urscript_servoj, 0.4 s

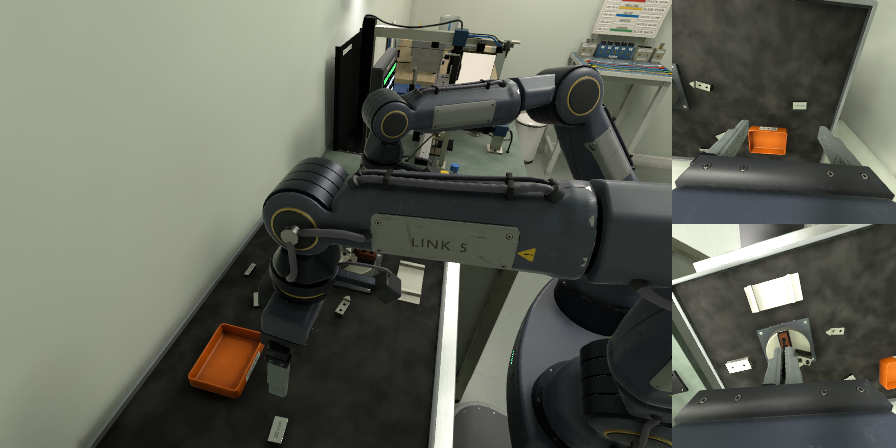R joints -38 52 4 55 -18 87 37, 495 98 1086, 0 0 -100, -12 99 0, 4. L joints 14 11 -2 81 -19 76 2, 446 413 1118, 10 3 -99, -28 96 0, 100. Torso joints 522. Base. Camera 260 633 1530, 41 -68 -60, -85 -53 3
servoj([-0.6611, 0.8992, 0.0722, 0.9652, -0.3171, 1.5152, 0.6497]) # right
rq_move(247) # right
servoj([0.2481, 0.1840, -0.0278, 1.4215, -0.3340, 1.3349, 0.0333]) # left
rq_move(24) # left
set_torso([0.522])
set_base([0.000, 0.000, 0.0000])

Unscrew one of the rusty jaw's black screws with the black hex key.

servoj([-0.7451, 0.8972, -0.1073, 0.9668, -0.1899, 1.4950, 1.4825]) # right
rq_move(255) # right
servoj([0.2476, 0.1836, -0.0275, 1.4201, -0.3340, 1.3368, 0.0333]) # left
set_base([0.000, 0.000, 0.0002])
